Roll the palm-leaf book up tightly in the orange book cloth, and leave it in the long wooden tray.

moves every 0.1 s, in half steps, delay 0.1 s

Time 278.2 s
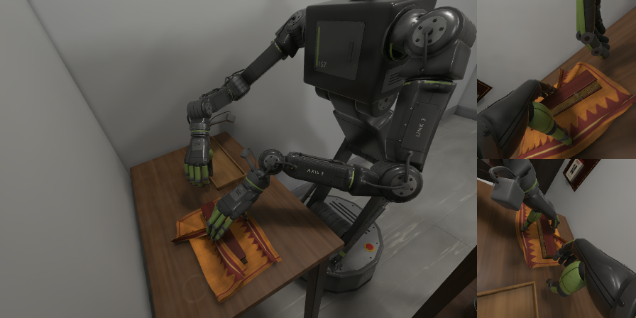C538 R458622383499600491488491401042t515518624i521575625m504575625r487575621l473577609e487584481 L475635347479597487584525548096t515510624i521394624m504394625r488393621l472396602e580607348

L527508516
L527508516t501504499
L527508516
L529510516t501504499
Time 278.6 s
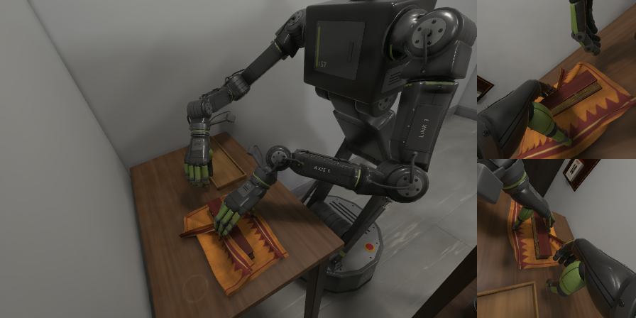C538 R458622383499600491488491401042t515518624i521575625m504575625r487575621l473577609e487584481 L480635350479597487584524548096t515511623i522394624m504394625r488393621l472396602e584608349

L529510516t501504499i499500500
L529510516t501505498
L527510516
L527510516
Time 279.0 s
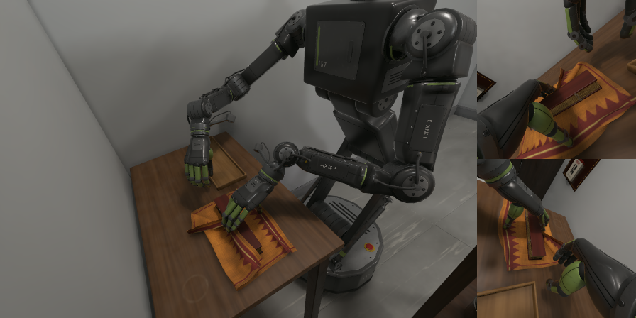C538 R458622383499600491488491401042t515518624i521575625m504575625r487575621l473577609e487584481 L485635353479597488584524548096t515512623i521394624m504394625r488393621l472396602e588610349

L529510516
L530510514t502504499
L530510514
L528510514
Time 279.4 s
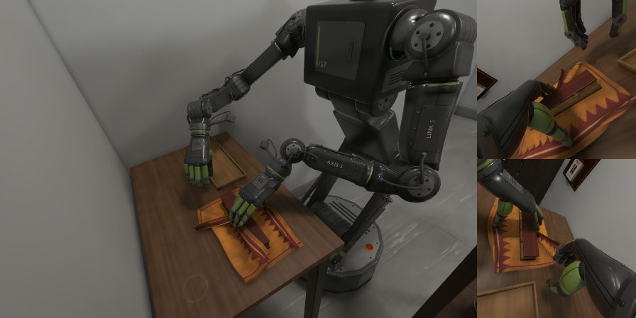C538 R458622383499600491488491401042t515518624i521575625m504575625r487575621l473577609e487584481 L490635356479597488584524548096t515512623i521394624m504394625r488393621l472396602e592611350

L528510514
L526510513t501505498i501501500
L522508513
L516508509
